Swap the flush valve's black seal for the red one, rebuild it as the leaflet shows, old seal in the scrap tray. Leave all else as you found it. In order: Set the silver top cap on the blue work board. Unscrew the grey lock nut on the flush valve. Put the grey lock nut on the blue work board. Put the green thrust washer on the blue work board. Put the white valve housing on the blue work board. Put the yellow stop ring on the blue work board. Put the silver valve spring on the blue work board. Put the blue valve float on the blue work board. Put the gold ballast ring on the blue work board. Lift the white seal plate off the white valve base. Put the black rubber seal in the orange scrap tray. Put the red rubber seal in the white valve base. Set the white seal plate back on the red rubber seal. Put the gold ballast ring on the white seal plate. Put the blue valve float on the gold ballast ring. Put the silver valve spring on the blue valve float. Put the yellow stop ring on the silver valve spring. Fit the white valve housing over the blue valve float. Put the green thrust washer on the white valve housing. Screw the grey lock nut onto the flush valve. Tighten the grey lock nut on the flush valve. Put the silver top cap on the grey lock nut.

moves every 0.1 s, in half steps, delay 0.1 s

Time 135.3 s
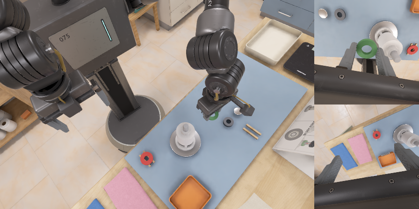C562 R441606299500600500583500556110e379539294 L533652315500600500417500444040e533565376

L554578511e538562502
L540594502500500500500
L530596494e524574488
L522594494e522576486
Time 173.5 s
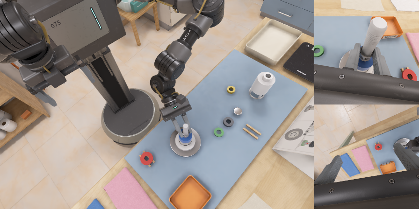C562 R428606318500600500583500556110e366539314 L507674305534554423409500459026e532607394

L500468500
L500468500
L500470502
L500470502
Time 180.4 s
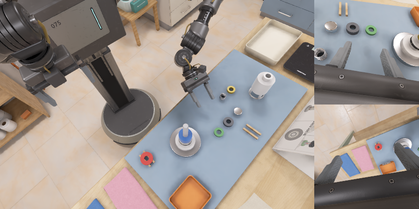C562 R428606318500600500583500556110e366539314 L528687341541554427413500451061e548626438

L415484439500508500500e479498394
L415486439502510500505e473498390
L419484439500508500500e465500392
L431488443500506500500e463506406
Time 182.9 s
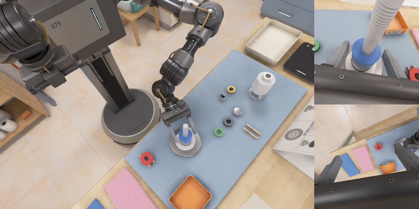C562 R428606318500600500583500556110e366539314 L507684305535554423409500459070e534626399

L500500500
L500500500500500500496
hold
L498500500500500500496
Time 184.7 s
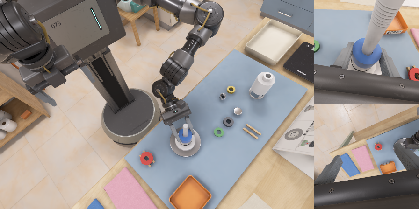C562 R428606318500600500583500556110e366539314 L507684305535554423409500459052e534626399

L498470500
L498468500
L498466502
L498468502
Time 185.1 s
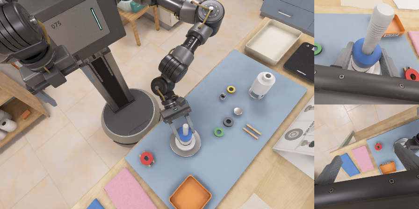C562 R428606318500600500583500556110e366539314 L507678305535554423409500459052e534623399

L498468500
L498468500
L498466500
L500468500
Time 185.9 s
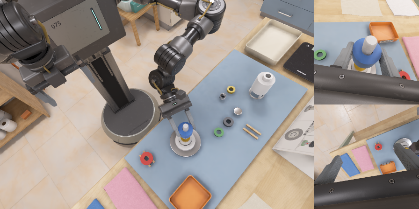C562 R428606318500600500583500556110e366539314 L507666305534554423409500459052e534617397

L500468502
L500468502
L500470500
L500470500
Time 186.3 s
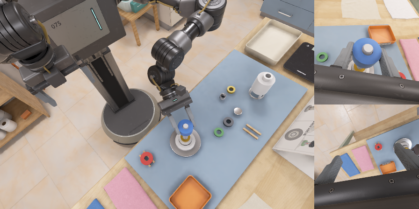C562 R428606318500600500583500556110e366539314 L507660305534554423409500459052e534613396

L500468500
L500468500
L498470500
L498468500e496468494
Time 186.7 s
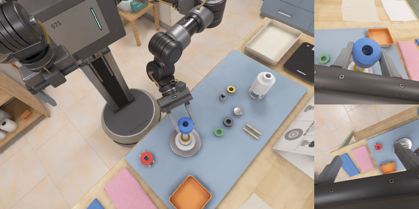C562 R428606318500600500583500556110e366539314 L507654305534554423409500459052e533609395

L500466500e496454496
L504466506e498446502
L518474524500498500500e510458518
L536486544500494500500e522464540
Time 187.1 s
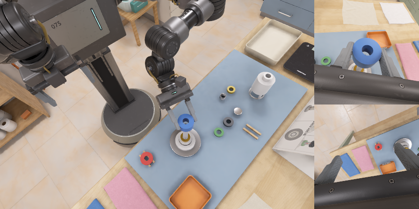C562 R428606318500600500583500556110e366540314 L508648306535554423409500459052e533600396

L553502565500492500500e531470558
L561512579502492500500e539484574
L565524585502492500500e543508580
L565530583500492500500e545524584
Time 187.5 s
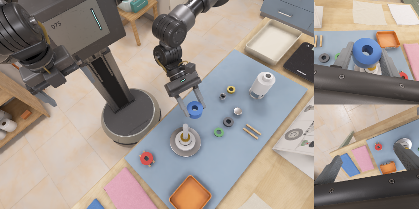C562 R428606318500600500583500556110e366539314 L519649320539554425411500454052e540597409

L561548575500492500500
L557556567500492500500
L551570559500492500500e527574584
L547580552500492500500
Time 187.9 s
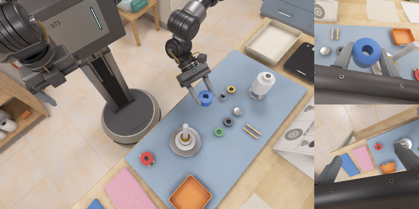C562 R428606318500600500583500556110e366539314 L530660334543554428414500449052e547607426

L542588546500494500500
L538588540500494500500
L534588540498494500500
L528584536498494500500
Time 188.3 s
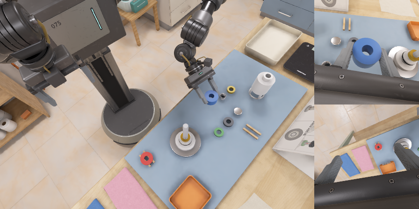C562 R428606318500600500583500556110e366539314 L538677342546555430416500445052e549623441

L522576528e494548550
L516572516
L510570508
L504568504
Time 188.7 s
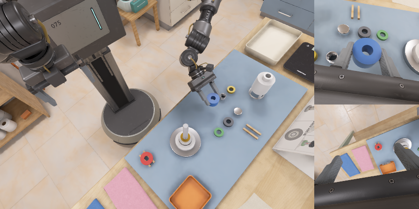C562 R428606318500600500583500556110e366539314 L542692346547555431417500444052e547632449

L500558500
L500542498
L498528498
L498516500
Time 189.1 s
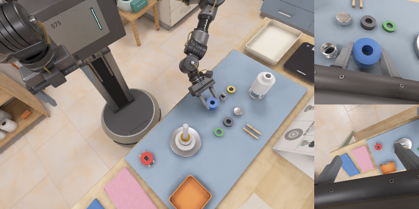C562 R428606318500600500583500556110e366539314 L542701346547554430417500444052e546637448

L498510500
L500508500500498500500
L500506500
hold
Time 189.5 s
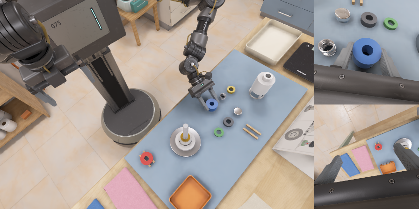C562 R428606318500600500583500556110e366539314 L542703346547554431418500443052e545639447

L500500500
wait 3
L498502498500500500516
hold
hold
L500500500
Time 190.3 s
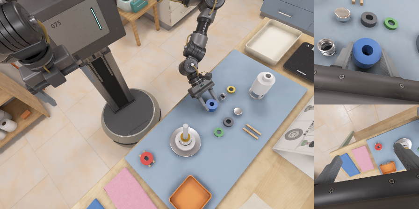C562 R428606318500600500583500556110e366539314 L542703346548554431418500443065e545639447

hold
hold
hold
L498486504
L496472506
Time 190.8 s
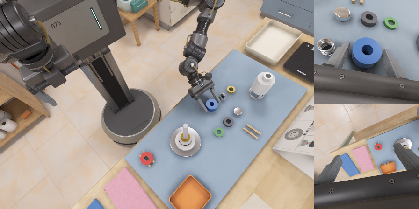C562 R428606318500600500583500556110e366539314 L541703346548554431418500443068e545639447

L496454508
L492448506500502500503e510466510
L480448496
L462458484500504500496
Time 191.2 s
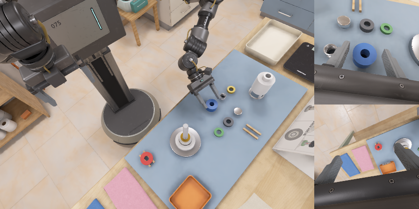C562 R428606318500600500583500556110e366539314 L540694347547554430417500444071e547633449

L438470463500508500496
L426478449500510500500
L417486441500512500495
L417490441500512500500e485508414
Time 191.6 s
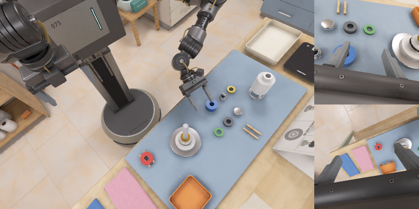C562 R428606318500600500583500556110e366539314 L527689339543554428414500449067e546634438

L417490443502512500500e481510412
L419486443500512500500e475512412
L427488443500510500496e471518420
L437492445500510500495e471516428
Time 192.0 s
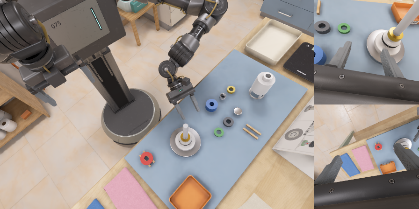C562 R428606318500600500583500556110e366540314 L511686327537554424410500456058e542636421

L457496448e473512440
L472500450
L488504452
L494506452
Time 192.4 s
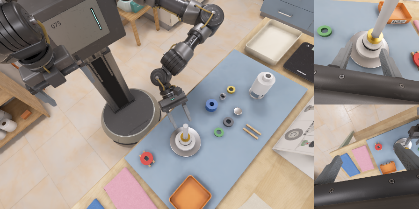C562 R428606318500600500583500556110e366539314 L505686317535554424409500458057e537638411

L500506456500502500503
L500504464
L502502480
L500500494500500500496
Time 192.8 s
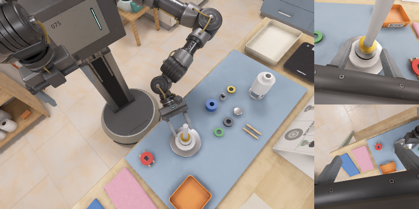C562 R428606318500600500583500556110e366539314 L505687310535554423409500459060e535638406

L500498500
hold
hold
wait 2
L504502490
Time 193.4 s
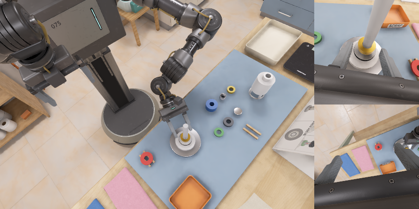C562 R428606318500600500583500556110e366539314 L505687310535554423409500459056e535638406

L510502480500500500503
L512502474
L512502478500500500495
L508502486
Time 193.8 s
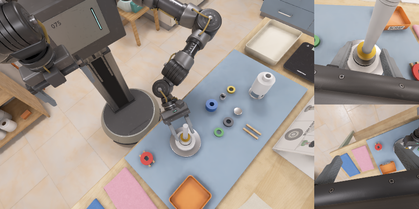C562 R428606318500600500583500556110e366539314 L507688306535554424409500459059e534637404

hold
hold
L500500502500500500496
hold
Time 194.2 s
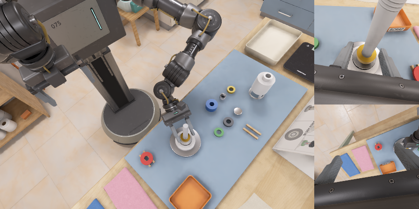C562 R428606318500600500583500556110e366539314 L508688305535554423409500459050e534637404

L500500500500500500496
hold
L500500500500500500496
hold
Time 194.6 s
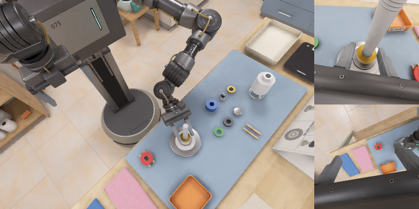C562 R428606318500600500583500556110e366539314 L508688305535554423409500459042e534637404

L500500500500498500496
hold
L502500500500500500496
hold
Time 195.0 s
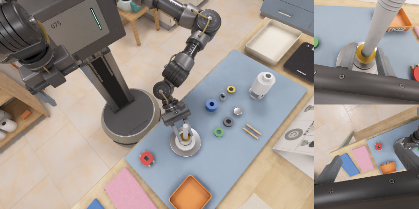C562 R428606318500600500583500556110e366539314 L507688305535554424409500458039e534637404

hold
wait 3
L500490502
L500480502
L500470500
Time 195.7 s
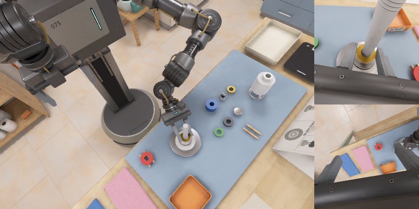C562 R428606318500600500583500556110e366539314 L507687305535554424409500459039e534637404

L500470500
L500470500500500500506
L500470500
L500470500
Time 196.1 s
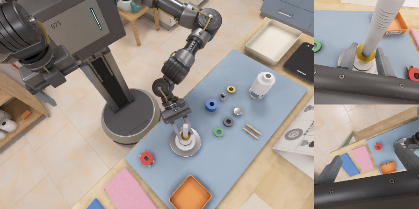C562 R428606318500600500583500556110e366539314 L507681305535554424409500459039e534635403

L500470500
L500470498
L500470500
L500468500
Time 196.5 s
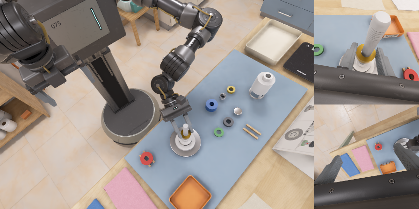C562 R428606318500600500583500556110e366539314 L507676305535554424409500459039e534634402

L500468502
L500470500
L500470500
L500470500
